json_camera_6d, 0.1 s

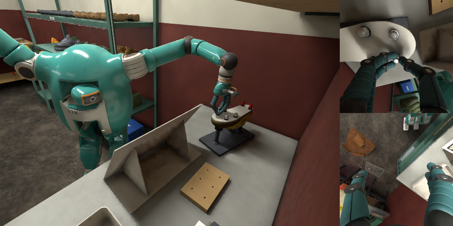R -677 -130 431, -4 86 51, 100 -1 8, 126, tips 0 -75 146, 12 74 147, -12 74 147. L 237 -13 828, -3 86 51, -89 21 -41, 3, tips 0 13 144, 12 -6 144, -12 -9 145. Base. Camera 600, 4 -86 -51
{"right": {"position": [-0.677, -0.130, 0.431], "rotation": [-0.071, -0.510, 0.857, 0.997, -0.005, 0.079], "gripper": 0.126, "thumb": [0.000, -0.075, 0.146], "index": [0.012, 0.074, 0.147], "middle": [-0.012, 0.074, 0.147]}, "left": {"position": [0.237, -0.013, 0.828], "rotation": [0.455, 0.471, -0.756, -0.890, 0.209, -0.405], "gripper": 0.003, "thumb": [0.000, 0.013, 0.144], "index": [0.012, -0.006, 0.144], "middle": [-0.012, -0.009, 0.145]}, "base": [0.000, 0.000, 0.000]}

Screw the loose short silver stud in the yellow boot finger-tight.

{"right": {"position": [-0.677, -0.131, 0.432], "rotation": [-0.071, -0.510, 0.858, 0.997, -0.005, 0.080], "gripper": 0.126, "thumb": [0.000, -0.075, 0.146], "index": [0.012, 0.074, 0.147], "middle": [-0.012, 0.074, 0.147]}, "left": {"position": [0.237, -0.013, 0.829], "rotation": [0.218, 0.507, -0.834, -0.976, 0.086, -0.202], "gripper": 0.000, "thumb": [0.000, -0.006, 0.135], "index": [0.012, 0.003, 0.140], "middle": [-0.012, 0.005, 0.139]}, "base": [0.000, 0.000, 0.000]}
